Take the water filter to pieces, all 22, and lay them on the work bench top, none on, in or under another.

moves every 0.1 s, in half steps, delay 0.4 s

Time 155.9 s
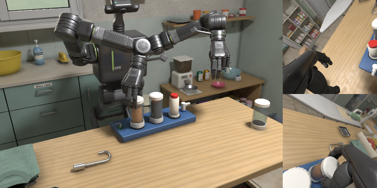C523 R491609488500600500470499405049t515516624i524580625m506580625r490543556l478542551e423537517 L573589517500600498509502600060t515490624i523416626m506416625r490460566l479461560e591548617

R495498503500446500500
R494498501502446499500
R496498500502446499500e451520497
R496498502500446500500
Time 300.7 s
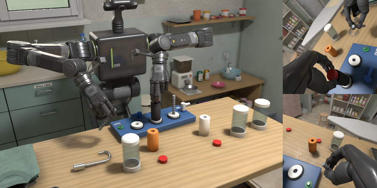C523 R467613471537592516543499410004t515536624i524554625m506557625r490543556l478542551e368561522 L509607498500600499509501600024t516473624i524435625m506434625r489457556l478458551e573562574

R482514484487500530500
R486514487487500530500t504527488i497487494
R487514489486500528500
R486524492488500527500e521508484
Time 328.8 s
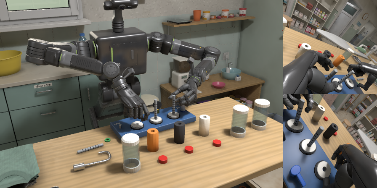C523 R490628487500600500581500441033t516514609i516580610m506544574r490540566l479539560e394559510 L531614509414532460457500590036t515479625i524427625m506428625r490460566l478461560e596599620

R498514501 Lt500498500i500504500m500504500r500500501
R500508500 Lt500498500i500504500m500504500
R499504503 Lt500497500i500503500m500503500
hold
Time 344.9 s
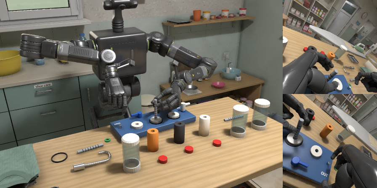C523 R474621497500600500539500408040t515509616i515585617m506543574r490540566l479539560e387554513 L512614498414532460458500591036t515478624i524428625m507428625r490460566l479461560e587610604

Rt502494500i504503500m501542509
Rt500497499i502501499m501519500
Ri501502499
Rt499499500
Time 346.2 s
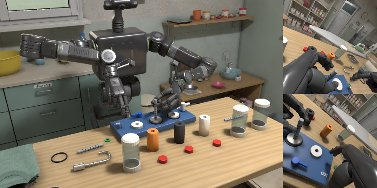C523 R474621497500600500539500408096t515488623i524606624m506606625r490540566l479539560e387554513 L512614498414532460458500591036t515478624i524428625m507428625r490460566l479461560e587610604

R555506529500496500500t500512500i500488500m500488500 Lt500496500i500505500m500505500
R552512529499496498500t500513500i500489500m500488500 Lt500496500i500505500m500505500
R542522527499496498500t500511500i500495500m500489500 L498498501t500496500i500505500m500505500
R527534520t500503500i500496500m500495500 Lt500496500i500505500m500505500
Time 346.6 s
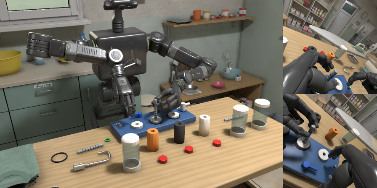C523 R482621501500600500541500409072t515502624i524587625m506592625r490540566l479539560e395552511 L512614498414532460458500591027t515474624i524432625m507432625r490460566l479461559e587610604

R511540512500498500500t500502500m500496500 Lt500496500i500505500m500505500
R501534506t500499500i500499500m500499500 Lt500496500i500505500m500505500
R499522503t500507499i500496499m500496499r500501498l500500499 Lt500496500i500505500m500505500
R498510501t500503500i500499500m500499500r500501500l500499500 Lt500501500i500506500m500505500
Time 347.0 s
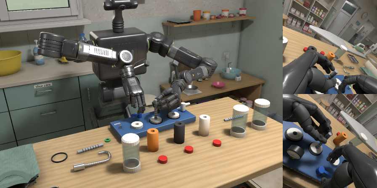C523 R492625506500600500543499410045t515517624i524576625m506577625r490540566l479539560e407552509 L512614498414531460458500591016t515469624i524438625m506438625r490460566l479460560e587611603

Rt500507499i500497499m500497499r500500499l500500499 Lt500494498i499503499m500503499
Rt500499501i500502501m500501501r500500501l500500501 Lt501485495i498505497m499505497r500500497l500500498
Rt500499500 Lt502477491i498507496m499507495
Lt503479492l501500497
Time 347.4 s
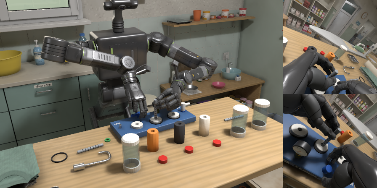C523 R493631507500600500544500410039t515519624i524573625m506574625r490540565l479539559e410556507 L512614498414532460458500591009t515467625i524443626m507443626r490460566l479460560e587611603

Rt500504500i500495500m500496500 L498496501t503479492i498510496m499509495r500500497
R498498501t500506499i500496499m500497499r500500499l500500499 L498494501m499510495l501500498
R497498499t500501500i500497500m500498500r500499500 L498492501t502480493r500500497l500500498
Rt500504500i500494500m500495500 L498492501
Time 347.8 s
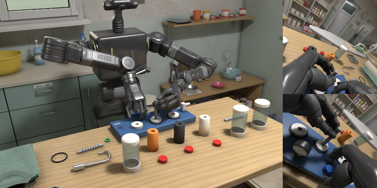C523 R493632507500600500544500410039t515520624i524574626m506574625r490540566l479539560e410557507 L512614498414532460458500591006t515465624i524443625m506443625r490460563l479460558e587611603

Ri500496500 L498490501r500500497l500500498
Ri500494500m500495500l500500501 L498486501e503486496
Rt500504500i500494500m500495500r500501500 L498482501r500499497l500499498
Rt500504500m500495500 L498480501
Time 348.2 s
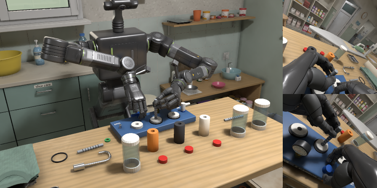C523 R493632507500600500544500410032t515524624i524570625m506571625r490540566l479539559e410557507 L512613498414532460458500591006t515464624i523443625m506443625r491460561l479460555e587610603

R499498503i500494500m500495500 L498478501
Rt500499500i500494500m500495500 L500476500r499499499l500499498
Ri500498500m500495500 L501478502
Rm500495500 L499478503
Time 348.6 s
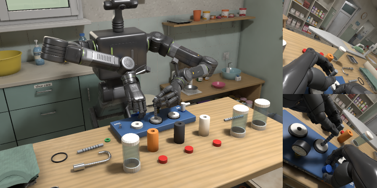C523 R493632507500600500544500410021t515528624i524563626m506565625r490540566l478539560e410556507 L511611498414531460458500591006t515464624i523443625m506443625r491460558l479460553e587608603

Rm500495500 L499480503r500498499
Rt500502500i500497499m500499499 L499484503
Rt501510498i499493498m500496498r500500499l501500498 L499490503
Rt501517496i498490497m499493496r500500497l501500497
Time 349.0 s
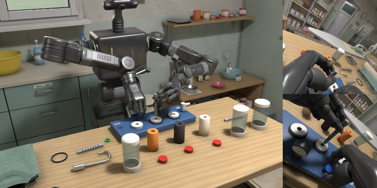C523 R493632507500600500544500410017t515527624i524560626m506558626r490540566l478539560e410556507 L512607498414532460457500591006t515464624i523443625m506443625r490459556l478459551e588606602

Rt502518495i498490497m499492496
Rt502514496r500500497l501500497
Rr500500497
Rm500494497l500500498
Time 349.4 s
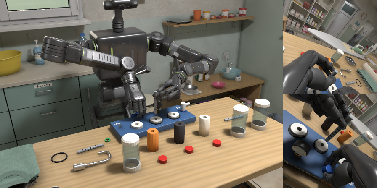C523 R493632507500600500544500410014t515529624i524559626m506557625r490540566l479539559e410556507 L512604498414532460457500591006t515464624i523443625m506443625r490457556l478458551e588605602

Rr500500497l500500498
hold
R499494503r500500497l500501498
R499492503
R499490503
Rt502515495i497489496m500493497r500501498l500501498
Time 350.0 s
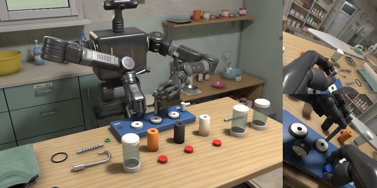C523 R493632507500600500544500410012t515530624i524559626m506556625r490540560l479539555e410556507 L512604498414532460458500591006t515464624i523443625m506443625r490457556l478459551e588605602

Rt502518494i497488495
Rt502520494i497487495m500492496
Rr499501499l500501499
hold
Rr499502499 L501496502
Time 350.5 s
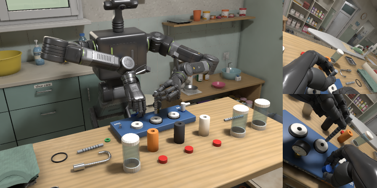C523 R493631507500600500544500410012t515530624i524559626m506556625r490541557l479541552e410556507 L512604498414532460458500591006t515464624i523443625m506443625r490457556l478459551e588605602

R501490502 L512496505502500495500
R501488502 L527494508505500488500
L542494514507500483500
R499494503 L554494516509500479500t501480492m500509496
R498496501t502513496i498490496m500495498 L566496517512500475500
L573494517512500473500e523432531
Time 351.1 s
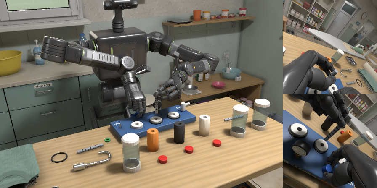C523 R493631507500600499544499410012t515530624i524559626m506556625r490543556l478542551e410556507 L513604498415534460457500591006t515464624i523443625m506443625r490457556l478458551e589604602

R498496501 L576492518513500470500
L578492517513500470500
L572496515515500469500
L565500515515500469500
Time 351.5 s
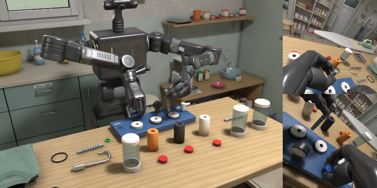C523 R493629507500600500544500410012t515530624i524559626m506556625r490543556l478542551e410555508 L525604501421549463457500590006t514464624i523443625m506443625r490457556l478458551e594593607

L556502515513500470500
L550504516513500470500
L545508516513500470500
L544510517513500470500
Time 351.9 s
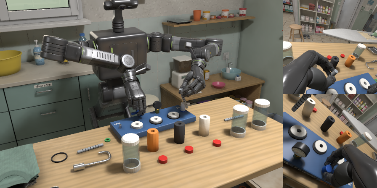C523 R493629507500600500544500410013t515530624i524558626m506556625r490543556l478542551e410555508 L541604504433567468457500590006t514464624i523443625m506443625r490457556l478459551e597583612

L544514517513500470500
L544514515513500470500e499480498
L543514513515500469500
L543514513514500467500
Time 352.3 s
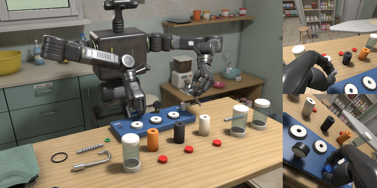C523 R493629507500600500544500410013t515530624i524558626m506556625r490543556l478542551e410555508 L552607508449582475457501590006t514464624i523443625m506443625r490457556l478458551e597579614

L543516513513502470500
L543514513513502470500
L544514515513500470500
L542514514513500470500
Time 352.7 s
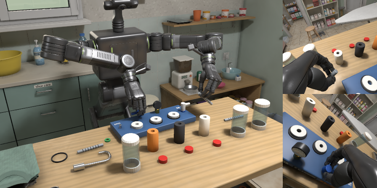C523 R493629507500600500544500410013t515530624i524558626m506556625r490543556l478542551e410555508 L561610511467593484458501591006t514464624i523443625m506443625r490457556l478458551e597575614

L539518513513500470500
L536524512513500470500
L536536512513500470500
L537546514513500470500e497500490
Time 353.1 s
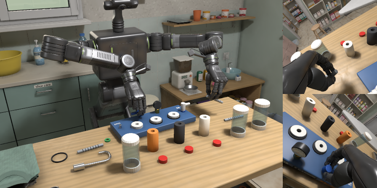C523 R493629507500600500544500410013t515530624i524558626m506556625r490543556l478542551e410555508 L572615514487599493458501591006t514464624i523443625m506443625r490457556l478458551e597574613

L530554513513500470500
L522552511510500472500
L513552507507500480500
L509544504505500488500
